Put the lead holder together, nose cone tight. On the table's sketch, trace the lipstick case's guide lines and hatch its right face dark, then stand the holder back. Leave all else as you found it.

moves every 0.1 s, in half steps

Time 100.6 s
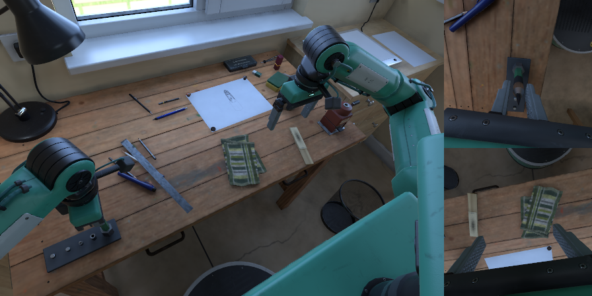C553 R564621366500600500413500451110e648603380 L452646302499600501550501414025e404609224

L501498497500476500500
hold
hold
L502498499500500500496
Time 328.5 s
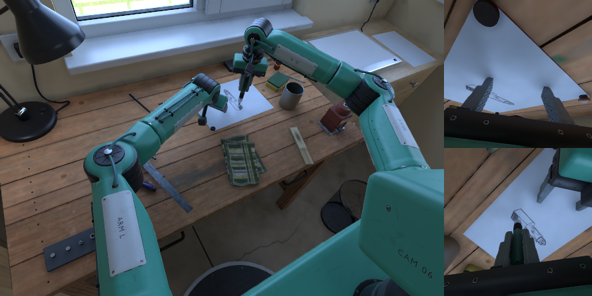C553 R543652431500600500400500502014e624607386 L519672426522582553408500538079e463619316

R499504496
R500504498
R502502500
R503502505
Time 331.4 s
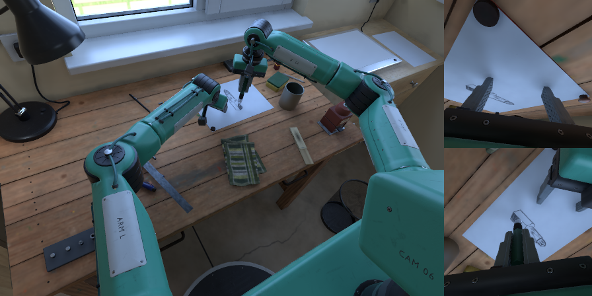C553 R543653431500600500400500502014e624608386 L519672426522582553408500538079e463619316

R509504509
R507504509
R507504509
R507504509
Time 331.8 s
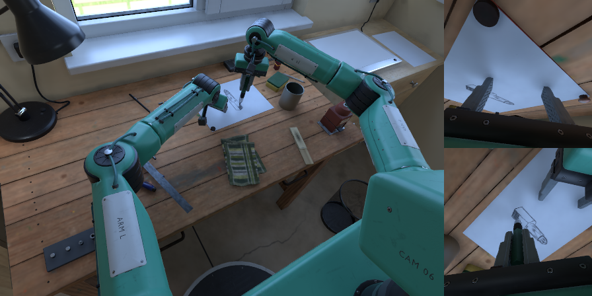C553 R544653433499600500400500502014e624608386 L519672426522582553408500538079e463619316

R509504509
R509504509
R507504507
R504504503
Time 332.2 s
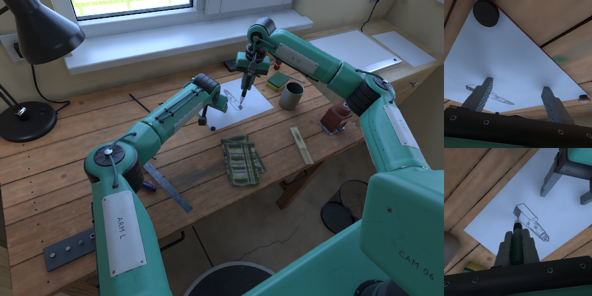C553 R545653434499600500400499502014e625608386 L519672426522582553408500538079e463619316

R500500500
R496494497
R490494488
R485494480
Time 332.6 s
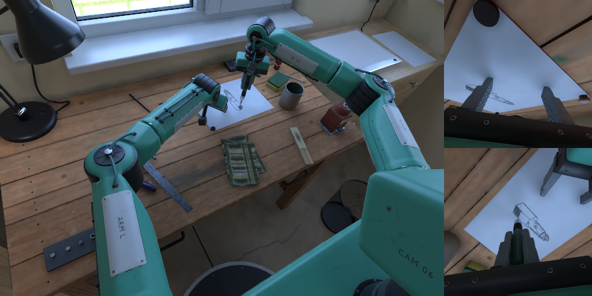C553 R545653434500600500400500502014e624607386 L519672426522582553408500538079e463619316

R487498480
R490500484
R494502489
R499504496
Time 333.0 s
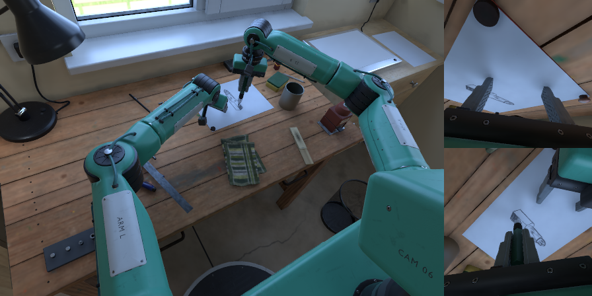C553 R542653431500600500400500502014e624608386 L519672426522582553408500538079e463619316

R500504500
R502504500
R504504503
R507504507
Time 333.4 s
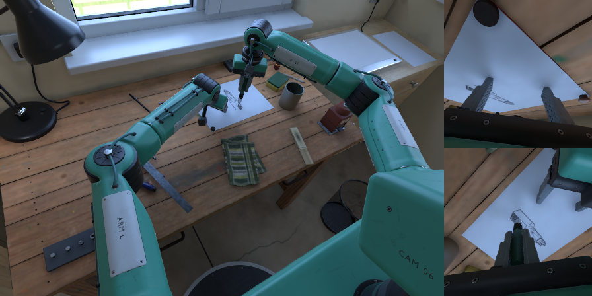C553 R543653431500600500400500502014e624608386 L519672426522582553408500538079e463619316

R507504509
R507504509
R507504509
R509504509
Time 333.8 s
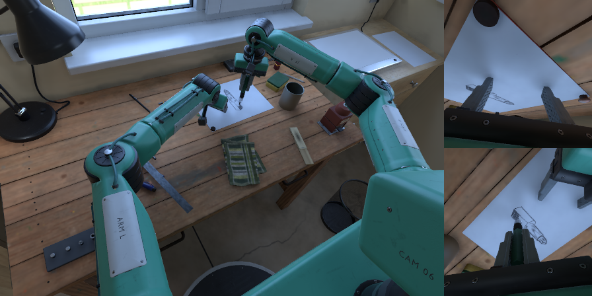C553 R544653433500600500400500502014e624608386 L519672426522582553408500538079e463619316

R509504509
R509504509
hold
hold
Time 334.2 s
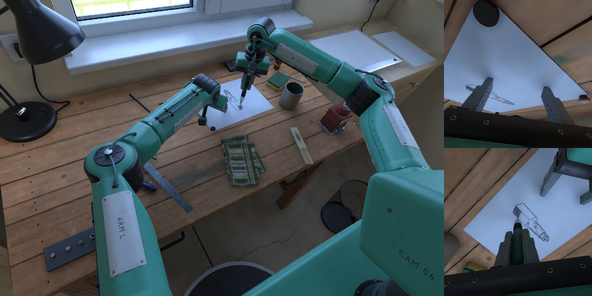C553 R545653434499600500400499502014e624608386 L519672426522582553408500538079e463619316

R500498500
R499494496
R492492489
R485494481
